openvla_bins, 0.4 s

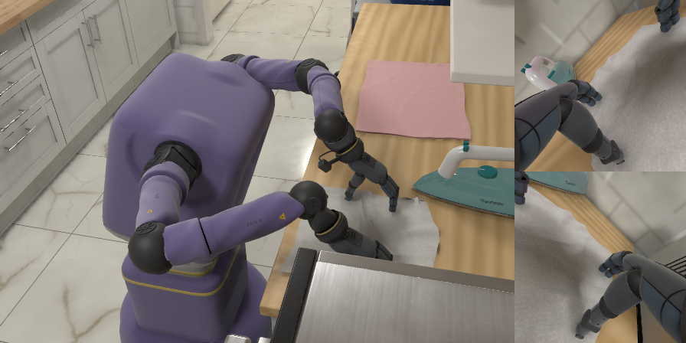R 203 194 1068, 8 79 60, 95 12 -28, 83, tips 17 -11 104, 26 92 106, 7 92 106. L 258 65 1230, 8 79 61, -93 -16 32, 83, tips 17 9 104, 26 -92 107, 7 -92 107. Camera 1730, -6 -79 -61

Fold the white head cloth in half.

123 122 125 129 120 123 174 128 136 129 128 120 128 128 120 128 125 117 131 127 114 117 189 128 122 128 128 138 128 128 133 127
